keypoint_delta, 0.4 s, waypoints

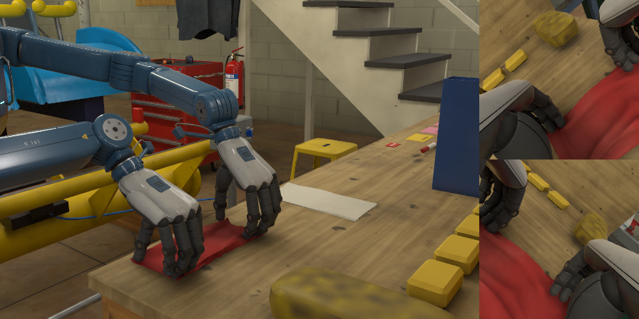R -124 465 887, 6 100 -2, 88 -6 -47, 86, tips 14 -25 171, 30 81 178, 6 82 177, -18 83 173, -40 86 155. L -4 460 1057, -8 99 7, -69 -10 72, 79, tips 20 -2 177, 30 -101 177, 6 -103 177, -17 -105 172, -39 -108 155. Camera 1345, 0 28 96, 100 1 0

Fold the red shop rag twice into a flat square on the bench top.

R499504500497501502505501497t500500500i500501500m500501501 L497506502501502501508500494t501501501i500497500m500499501
